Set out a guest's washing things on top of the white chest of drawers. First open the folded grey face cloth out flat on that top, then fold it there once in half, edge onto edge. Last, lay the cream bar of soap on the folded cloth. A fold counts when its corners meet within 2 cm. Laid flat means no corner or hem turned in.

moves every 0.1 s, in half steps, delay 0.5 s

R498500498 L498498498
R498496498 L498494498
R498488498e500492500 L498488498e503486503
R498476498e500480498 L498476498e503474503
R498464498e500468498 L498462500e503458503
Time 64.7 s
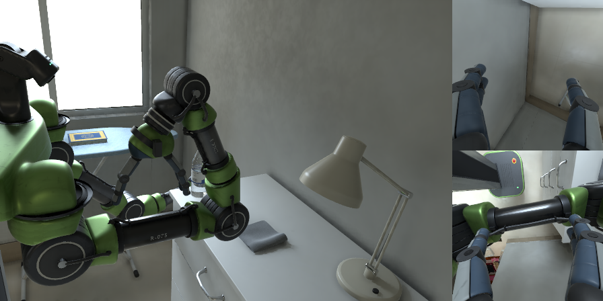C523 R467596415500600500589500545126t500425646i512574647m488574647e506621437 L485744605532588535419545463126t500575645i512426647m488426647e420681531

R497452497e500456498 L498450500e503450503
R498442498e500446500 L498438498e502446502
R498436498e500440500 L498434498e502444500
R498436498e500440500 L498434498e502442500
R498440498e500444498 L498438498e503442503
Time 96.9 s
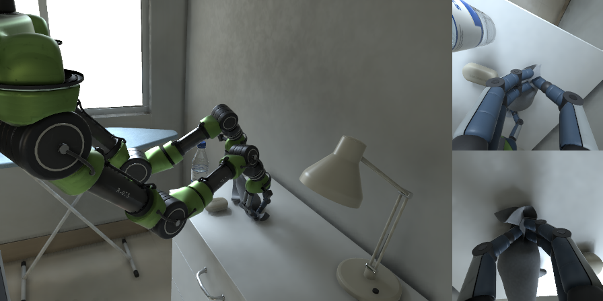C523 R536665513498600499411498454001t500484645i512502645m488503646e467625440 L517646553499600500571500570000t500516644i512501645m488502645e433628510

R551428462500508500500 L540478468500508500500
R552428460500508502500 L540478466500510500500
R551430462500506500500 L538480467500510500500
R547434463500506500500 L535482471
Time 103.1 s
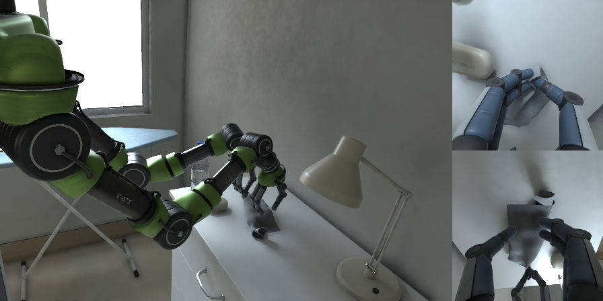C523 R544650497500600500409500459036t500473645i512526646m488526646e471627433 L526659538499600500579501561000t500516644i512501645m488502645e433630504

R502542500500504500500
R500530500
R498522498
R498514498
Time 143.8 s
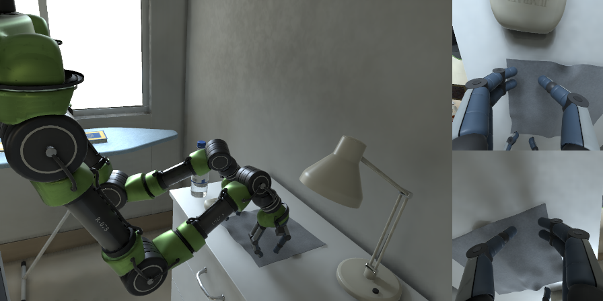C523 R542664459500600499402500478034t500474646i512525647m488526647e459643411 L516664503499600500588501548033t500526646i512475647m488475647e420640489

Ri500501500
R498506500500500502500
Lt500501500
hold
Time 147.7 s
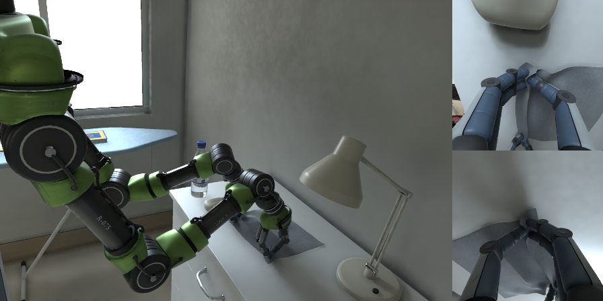C523 R545663462499600499402499478000t500492645i512505647m488507646e462641414 L520663505499600500587501549000t500508645i512494646m488493646e424638490

R456394476511500478500 L465390482511504478500
R452394475513500476500 L460392479513504476500
R448396474514500474500 L452394477514502472500
R446398474514498472500 L448396474514500472500
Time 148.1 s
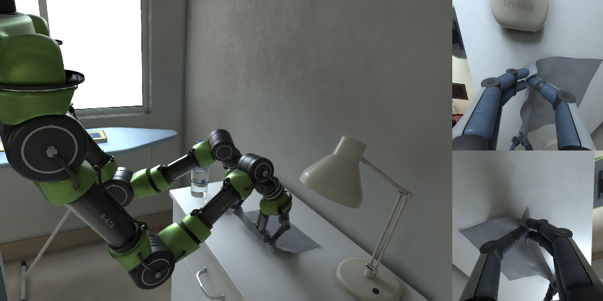C523 R542650461503600501403504478000t500492645i512505647m488507646e462641414 L518650503503600502588496548000t500508645i512494646m488493646e426637489

R446398474515498470500 L446398474515500470500
R447402472515498470500 L448402474515500470500
R452422475511498476500 L452424477513500476500
R462450479508500481500 L461454481510500484500
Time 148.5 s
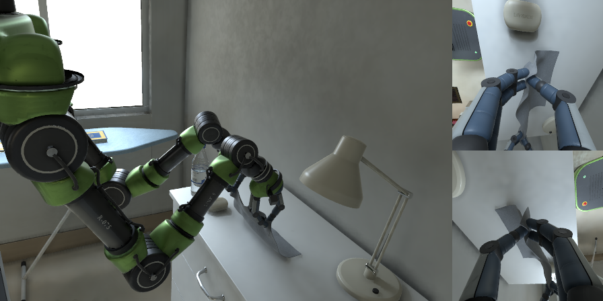C523 R536632457516598509404518478000t500492645i512505647m488507646e460642413 L513632501516598508588482545000t500508645i512494646m488493646e424638487

R479498491503500495500 L481502492503500495500
R500540502497500505500 L502542500497500505500
R520568513492500517500 L522568513492498517500
R536578520489502522500 L536578520489500522500
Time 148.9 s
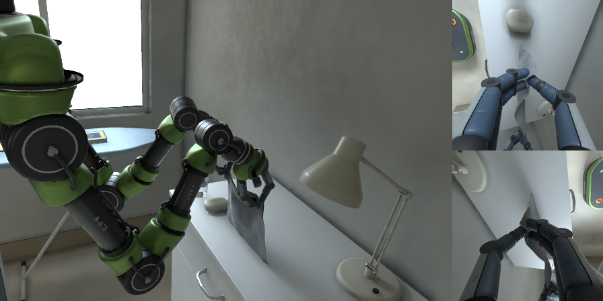C523 R527615453533593517409536480000t500492645i512505647m488507646e457643412 L505615497533593516583463542000t500508645i512494646m488493646e422639483

R550580525488502526500 L549580527486500526500
R557578529486502526500 L557578531486500526500
R561572532486502526500 L559572531486500526500
R560566534489502524500 L560566534487500524500
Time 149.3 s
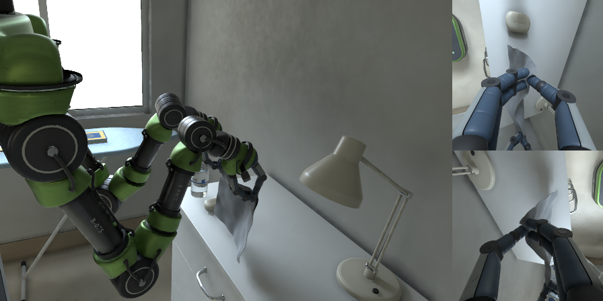C523 R525615452535592518410539480000t500492645i512505647m488507646e454645410 L503615495535592518582461542000t500508645i512494646m488493646e419641483

R560560534489502522500 L560558534487500522500
R561554532489502520500 L560554534489500520500
R561550532490500518500 L560552534490500518500
R557550531492500517500 L557552531490500516500
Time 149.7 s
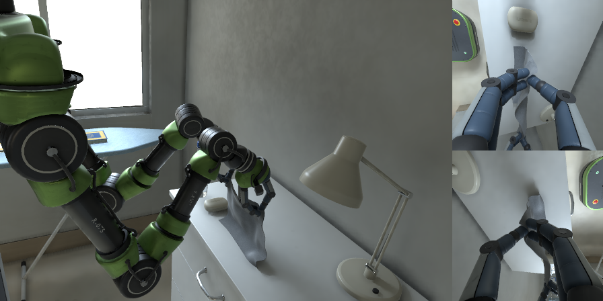C523 R533629456521597511405523479000t500492645i512505647m488507646e459643412 L511629500521597511586476544000t500508645i512494646m488493646e423639486

R534552520493500513500 L533552518493500513500
R507552506495500511500 L505552503494500509500
R481548492495500511500i500493497 L480546489493500511500
R465542482493500513500 L467540484493500513500
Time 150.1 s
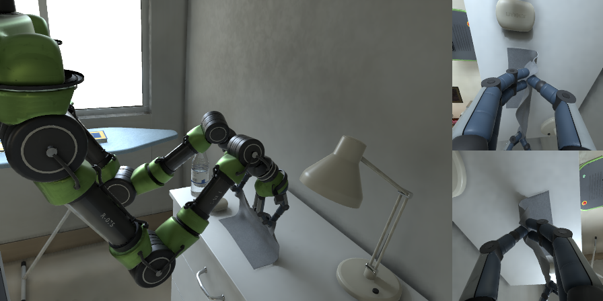C523 R543639461508600504403509479000t500492645i512505647m488507646e467638417 L521639505507600504589491545000t500508645i512494646m488493646e431633490

R462536479490500516500 L461536481490500516500
R463532482489500520500 L463534482489500520500
R474524488 L474524488
R485512493496500509500 L485512495496500509500
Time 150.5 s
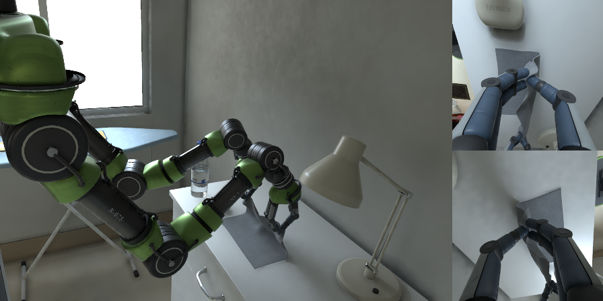C523 R549648464499600500402499478000t500492645i512505647m488507646e469636418 L527648507499600500589501546000t500508645i512494646m488493646e434631492

hold
R496498499 L496498499
hold
hold
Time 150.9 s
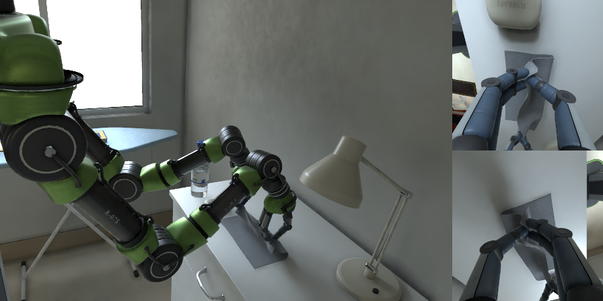C523 R543654461490599495403489479000t500492645i512505647m488507646e468637417 L521655504490599494588512545000t500508645i512494646m488493646e432632492

hold
R489506493493500511500 L488506497493500511500
R481514485487500524500 L479514495487500524500
R474520480482500533500 L473520494482500533500
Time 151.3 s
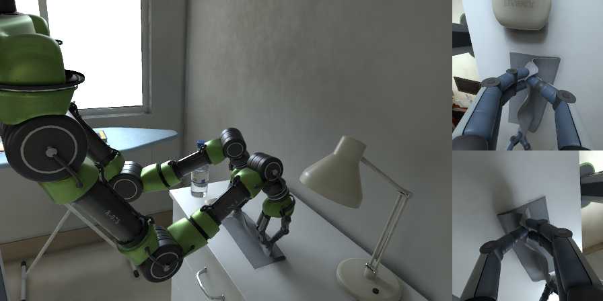C523 R542656460487599494403486479000t500492645i512505647m488507646e468637417 L520656504487599493588515545000t500508645i512494646m488493646e432632492

R476522480482500533500 L473522494482500533500
R479524485487500524500 L477524493487500524500
R482524488 L481524494493500513500
R489522493500500500500 L487524495500500500500
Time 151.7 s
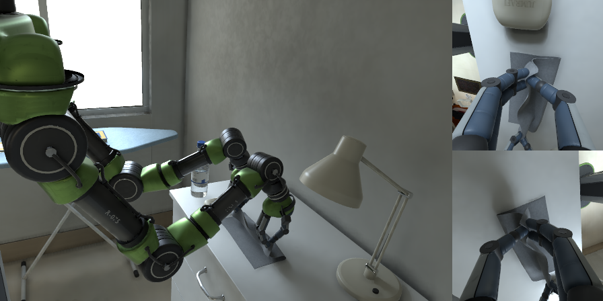C523 R541656460484598492404483479000t500492645i512505647m488507646e469636417 L519656504484598492588518545000t500508645i512494646m488493646e433632493

R493522496506500491500 L492522498506500491500
R498518500511500480500 L500518502511500480500
R502516500515500470500 L507516504515500470500
R505512503518500465500 L509516506518500465500
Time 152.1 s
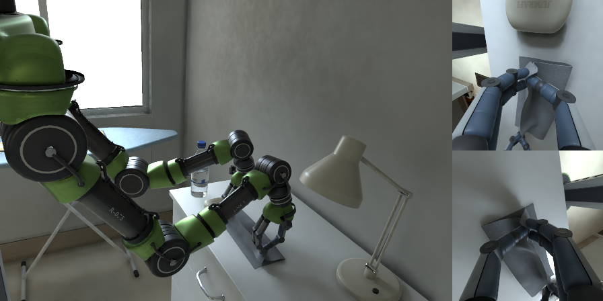C523 R537660457468593484408465481000t500492645i512505647m488507646e471634418 L515660503468593483583536542000t500508645i512494646m488493646e436629494

R505510503518500465500 L509514506518500465500
R502506502514500474500 L505508503514500474500
hold
hold
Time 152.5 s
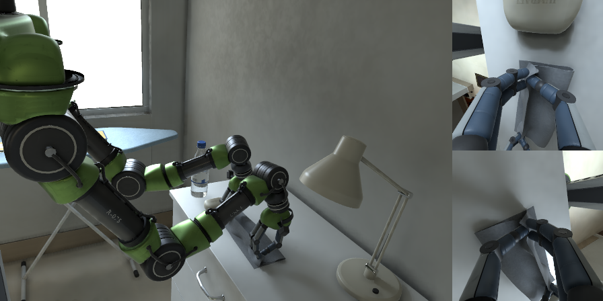C523 R537664457474596487406471480000t500492645i512505647m488507646e466638415 L514664502473595486585530544000t500507645i512494646m488493646e431633493

hold
hold
hold
hold
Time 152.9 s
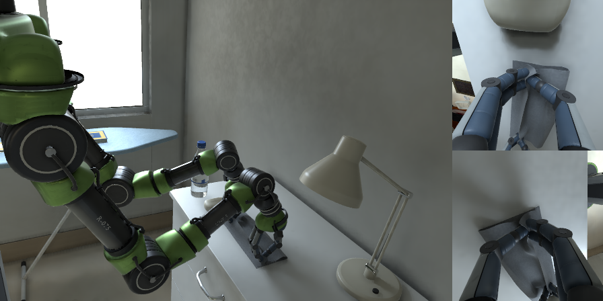C523 R538666457491599496403490479000t500492645i512505647m488507646e459643411 L516666503490599495588511545000t500508645i512494646m488493646e424638491

R496500499t500507497 L496500499i500505498
R492500498t500501498i500500498m500501499 L492500498t500499499i500499499m500501499
R490500498t500490500i500511500m500511500 L491500496t500510500i500489500m500490500
R488500497t500482500i500519500m500517500 L489500495t500517501i500482501m500483501
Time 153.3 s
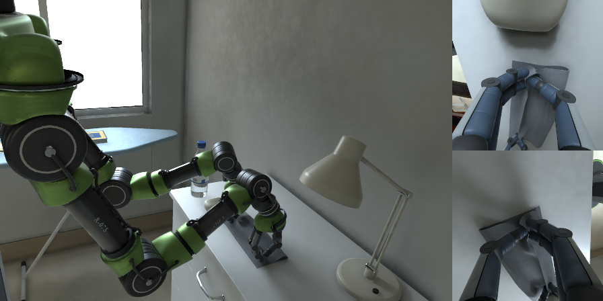C523 R538666457492600496403491479000t500492645i512505647m488507646e459643411 L517666503492600496589509545000t500508645i512494646m488493646e424638491

R488498497t500482501i500518501m500516501 L489498495t500518501i500483501m500483501
R490498498t500484501 L491500496t500516501
R490500498t500489501i500505500 L493500496t500512501
R492500498t500492501 L493502496t500509501
R490502498 L493502496
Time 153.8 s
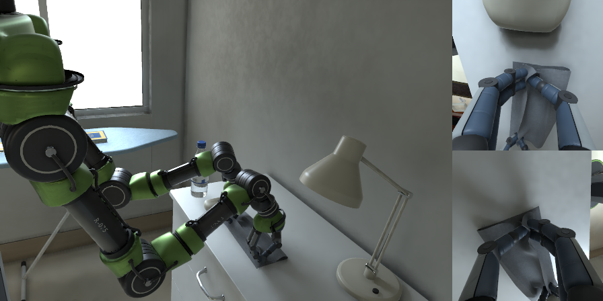C523 R537666457492600496403491479012t500485644i512514646m488515646e458643411 L516666503492600496589509545012t500515644i512485646m488485646e423639491

R490502498 L491502496
R490502498t500498501 L491502496t500502501
R492500498t500500501 L493500496
R492484498t500502500 L495484497t500499500
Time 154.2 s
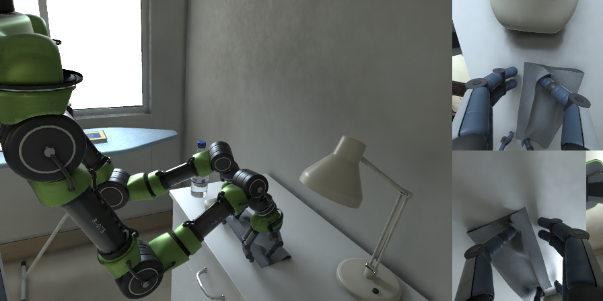C523 R535665457492600496403492478036t500471645i512525647m488525647e457644410 L514666502492600496589509545036t500529645i512475647m488475647e422639490

R494466499t500503500 L495466497t500497500
R498452500t500504500 L496452499t500496500
R498450498t500504500 L498450500t500496500
R498464498 L498464500
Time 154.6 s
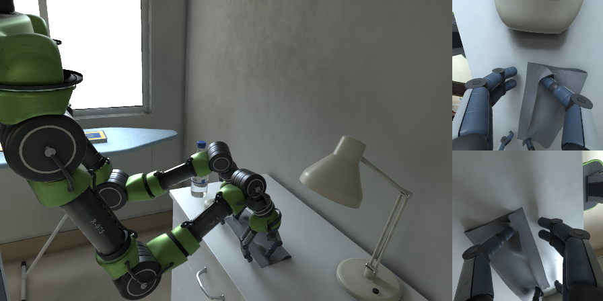C523 R534665457493600497403492478040t500468646i512525647m488525647e457644410 L513666502492600496589509546040t500532646i512475647m488475647e421640490

Lt500498500
hold
hold
L498498500
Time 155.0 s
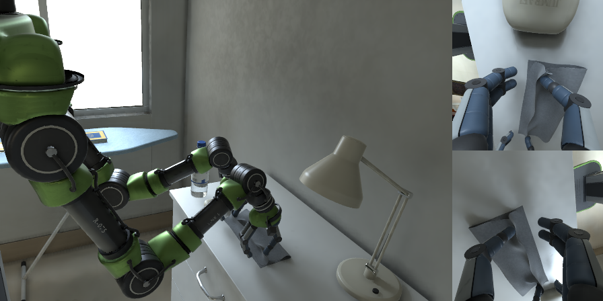C523 R534659456492600496403491478035t500472646i512525647m488525647e458643411 L513660502492600496589509545036t500528646i512475647m488475647e423639490

hold
R505498503500500498500t500497500i500503500m500503500 L507498504500498498500t500503500i500497500m500498500
R523498509504502493500 L522496511504496493500
R536502514505502489500 L535500518507496489500
R542508515507502487500 L543506520507496487500
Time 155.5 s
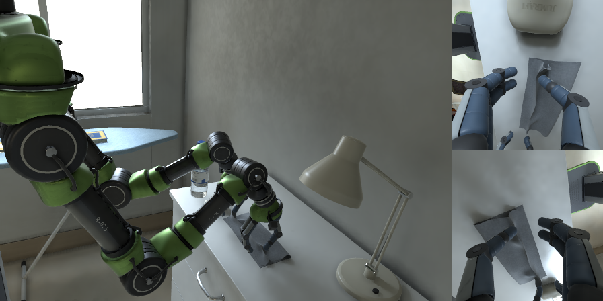C523 R534657456492600496403491479034t500474646i512525647m488525647e459643412 L513657502492600496589509545034t500526646i512475647m488475647e424638490

R536518514507500489500 L537516518507496489500
R525530510 L526530512
R511534507 L513536507
R503530503 L503532503
R500524502 L500526502
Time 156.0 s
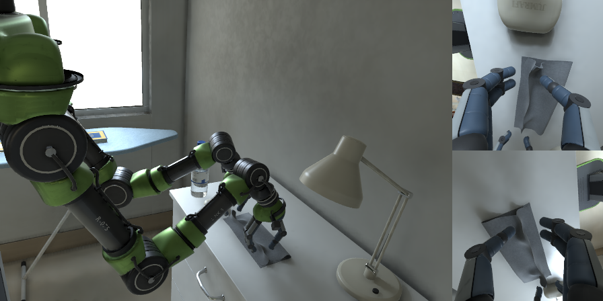C523 R539658458496600498402496479040t500471646i512528647m488528647e460642412 L518658504496600498588504547039t500529646i512472647m488473647e426637490

R498520500 L498520502
R498516500 L498514500
L498508500
hold
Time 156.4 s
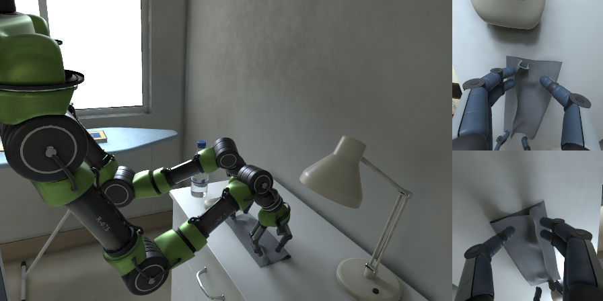C523 R543663460499600500402499479040t500471646i512528647m488528647e460642412 L522663506499600500587501549040t500529646i512472647m488473647e426637491

hold
hold
hold
R498502500 L498500500
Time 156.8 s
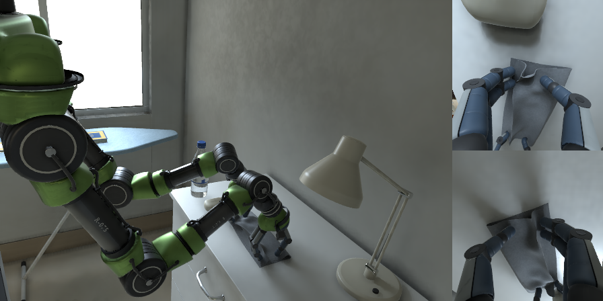C523 R543666460499600500402499479040t500471646i512528647m488528647e459643411 L522666506499600500587501549040t500529646i512472647m488473647e425638491

L498502500
hold
Lt500500499m500499499
L498502500
R498502500t500501499
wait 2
Rt500491500i500510500m500510500 Lt500510501i500491500m500489501
Rt500485501i500519500m500519500 Lt500521500i500482500m500478500
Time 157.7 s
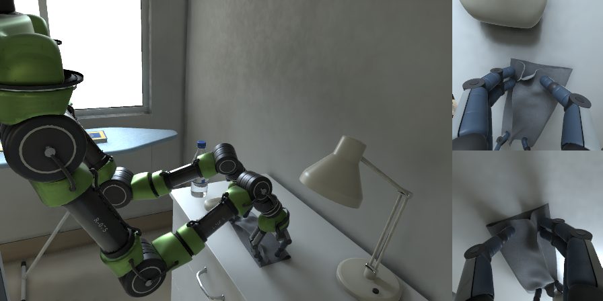C523 R543666460499600500402499479040t500471646i512528647m488528647e459643411 L522666506499600500587501549040t500529645i512472647m488472647e425638491

Ri500521499m500521499 L498502500t500528499i500480500m500472499
R498504500t500491500i500518499m500517499 Lt500524498m500486499
Rt500495500m500511499 Lt500517498m500497500
Rt500496500 Lt500509499
Rt500499500m500503500 L500500502t500503500
R502502500t500505500i500495501m500494501 L502500502t500498501
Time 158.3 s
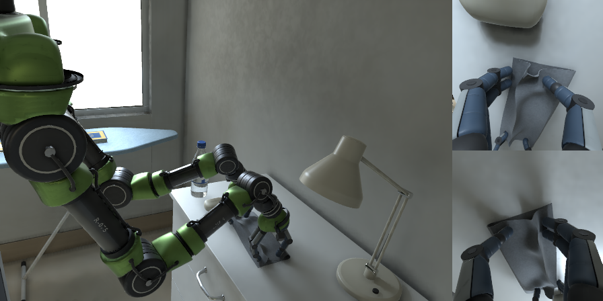C523 R543666460499600500402499479059t500462646i512538647m488538647e459643411 L522666506499600500587501549065t500542645i512461647m488458647e425638491

R504502501t500509499i500490501m500490501 L503502503t500495501
R506502501i500490501m500490501 L505502503t500493501
R506504501t500507499i500491500m500491500 L505502503t500493501
R506504501m500493500 L505502503t500492501
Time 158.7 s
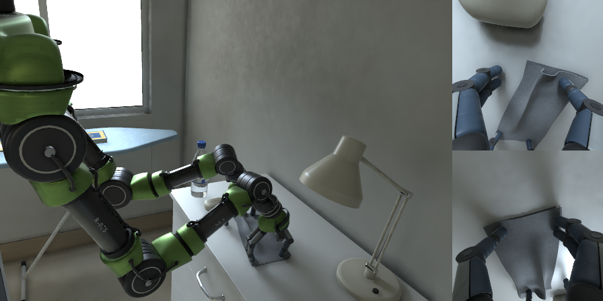C523 R543666460500600500402500479077t500457646i512552646m488551646e459643411 L522667506499600500587501549095t500562644i512451647m488450646e425638491

R508502502t500503500 L505502505t500493501
R508502502i500497500 L505504505t500493501
R508502502 L505504505t500494501
R508504502i500498500m500497500 L505504503t500495501
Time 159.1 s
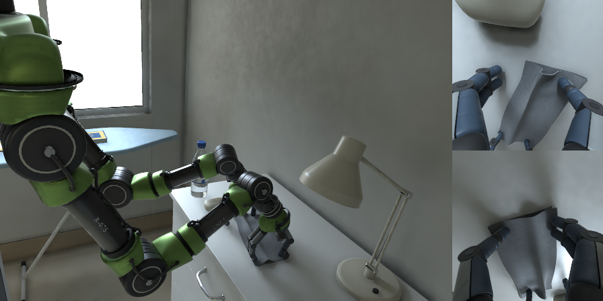C523 R544666460499600500402499479062t500464645i512544646m488544646e460642411 L523667506499600500587500549090t500558644i512450647m488450647e425637491

R506502501 L503504503
R506502501t500499501 L503506503
L505506505
L505506505
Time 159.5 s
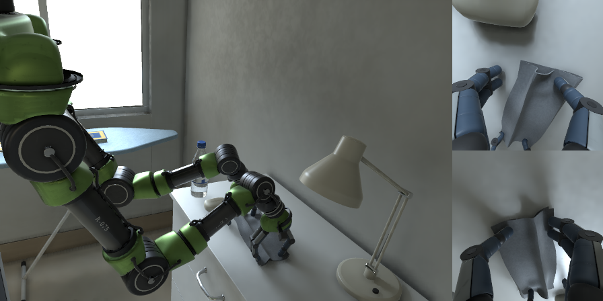C523 R545666460499600500402499479055t500468645i512540646m488540646e461642412 L524667507500600500587500549084t500552645i512450647m488450647e426637491

R500504498 L505504505t500502500
L503504503t500503500
L503504503t500504500
Lt500504500
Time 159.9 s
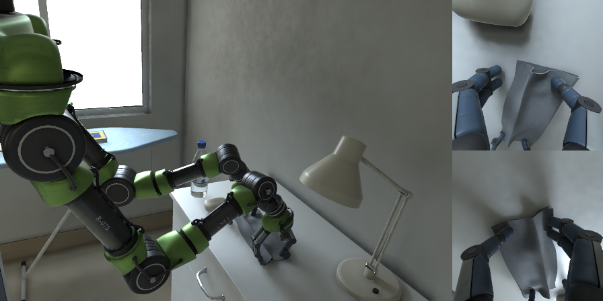C523 R546666461499600500402499479054t500468645i512540646m488539646e462641412 L525667508500600500587500549080t500547646i512450647m488450647e427636491

R498502500
Lt500503500
hold
hold
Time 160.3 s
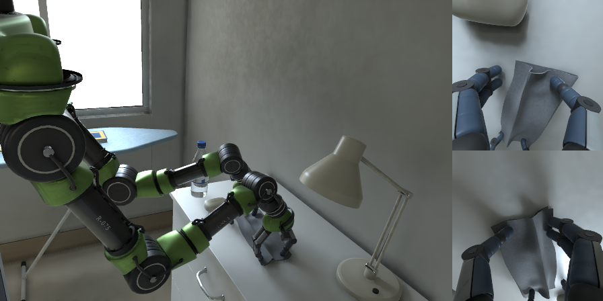C523 R546666460499600501402499479054t500468645i512539646m488539646e462641412 L526667508500600500587500549080t500547646i512450647m488450647e428635492

R498486498t500503499i500496500m500497500 L498486502t500492500i500508500m500508500
R498470498t500506499i500494500m500494500 L498468502t500488500i500512500m500512500
R498458500t500507499i500493500m500493500 L502454502i500512500m500512500
R494454501t500507499i500494500m500494500 L508450502498502500500t500488500i500512500m500512500
R488458499498500498500t500501501i500498500m500498500 L514458503498504500500t500488500i500512500m500512500
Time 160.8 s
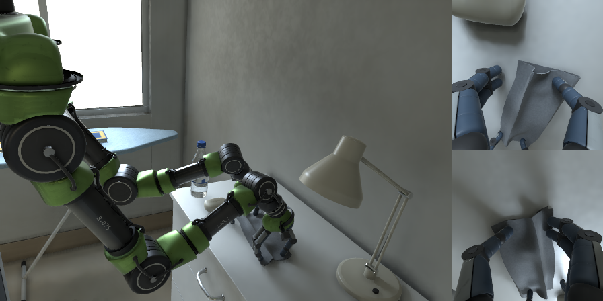C523 R546666461499600501402500479054t500468645i512539646m488538646e462641412 L527667508500600500587500549083t500550646i512450647m488450647e429635492

R490472500t500501501i500491500m500496500 L512472503t500488500i500512500m500512500
R492486500i500496500m500496500 L506488501t500498500i500501500m500501500
R496494501i500496500m500496500 L502496500500502500500t500495499i500504499m500504499
Ri500496500m500496500 Lt500496500i500505500m500505500
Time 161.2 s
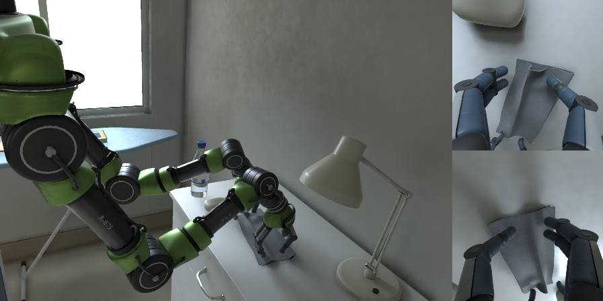C523 R546661460499600500402499479040t500474644i512533646m488532646e463641413 L527661509499600500588501548057t500538646i512463647m488463647e431634492

Rm500496500 L498498500t500496499i500503499m500503499
Ri500500501m500499500 Lt500499500i500501500m500501500
Rt500503500i500499500m500499500 Lt500499500i500501500
R502498502t500499500i500503500m500503500 L503498497t500501500i500499500m500499500
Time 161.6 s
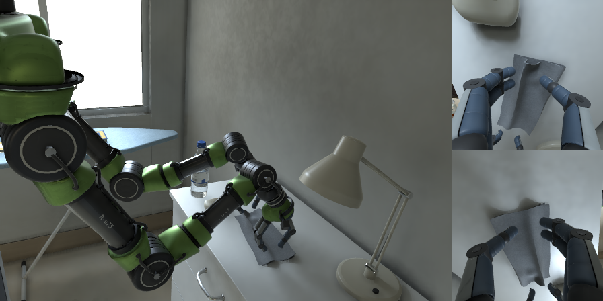C523 R545658460500600500402500479035t500475645i512527646m488528646e463640414 L529658509499600499588501547040t500529646i512471647m488471647e433632493

R507498506500498498500t500489501i500510500m500510501 L510498492500504498500t500506500i500494500m500494500
R511502507t500480500i500518500m500517500 L515498489503506497500t500511500i500490500m500490500
R511512507500498498500t500481500i500517500m500516500 L518500485503508497500t500511500i500490500m500490500
R507518504i500511500 L517506487
R503522503 L514512491500504498500
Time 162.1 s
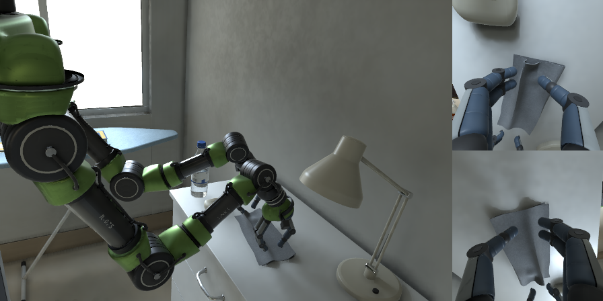C523 R545658460500600500402500479031t500477645i512525647m488525646e463640414 L529658509499600499589501547033t500525645i512475646m488475646e433632493

R502522502 L509520496
R500518502 L506522499
R500514500 L502522502
R498510500 L500518502
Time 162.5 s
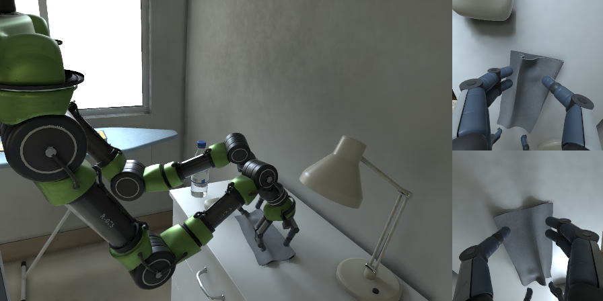C523 R547659462501600500402501478066t500458646i512542647m488541647e464640414 L532658507501600500590499544052t500536645i512466646m488465646e434631492

R498508500 L498514502
R498506500 L498510500
R498506500 L498508500
R498508500 L498508500
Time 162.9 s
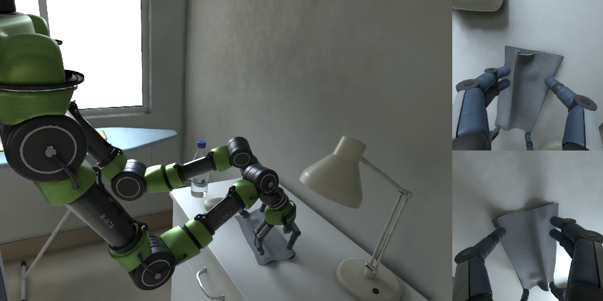C523 R548662462501600500402501478072t500455645i512544647m488544646e463640414 L534661506501600500591499542056t500537645i512464646m488464646e435631492

R498508500 L498510500
R498508500 L498510500
hold
hold
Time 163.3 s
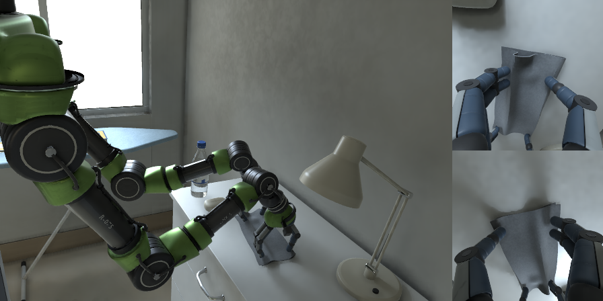C523 R548664462501600500402501478072t500455645i512544647m488544646e463640413 L534664507501600500590499543056t500537645i512464646m488463646e434631492

hold
hold
Rt500498500i500502500m500502500 Lt500502500i500498500m500498500
R498500502t500496500i500504500m500504500 L498500502t500509500i500491500m500491500
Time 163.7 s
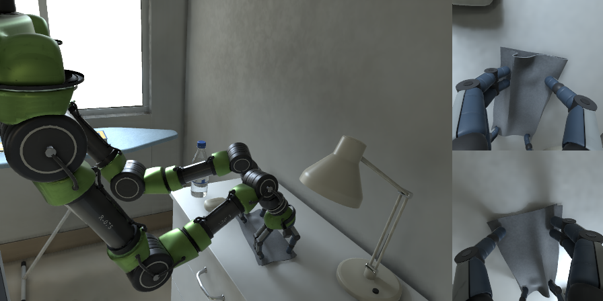C523 R548665462501600500402501478072t500455645i512544647m488544646e462641413 L534665507501600500590499543056t500537645i512464646m488463646e434631492

Rm500504500 L498502502
R498502500 L498504502
R498502500i500502500m500502500
Ri500502500m500502500 L498504500
hold
Ri500502500
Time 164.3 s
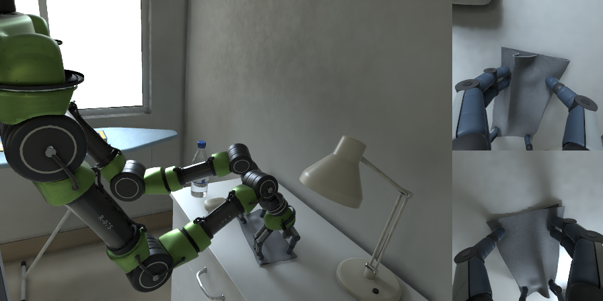C523 R548666462501600500402501478076t500452646i512546647m488546646e462641413 L534666507501600500591499543066t500542645i512459646m488459646e434631492

Lm500500501
R498502500i500502500 L498502500
R500502500m500502501
L500502500
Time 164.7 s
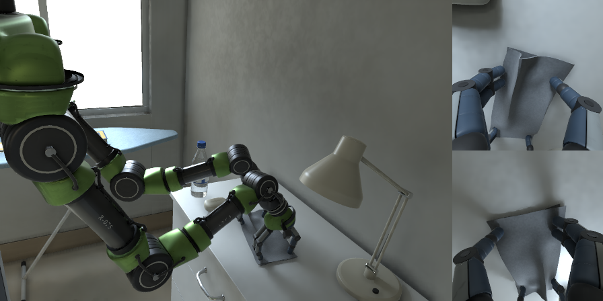C523 R548666462501600500402501478079t500451646i512548647m488548646e462641413 L534666507501600500591499543073t500546645i512455646m488455646e434631492

R502502500 Lm500499501
Rm500501500 L502502502
R502502500
hold
Rm500499500
Ri500499500 Lm500501500
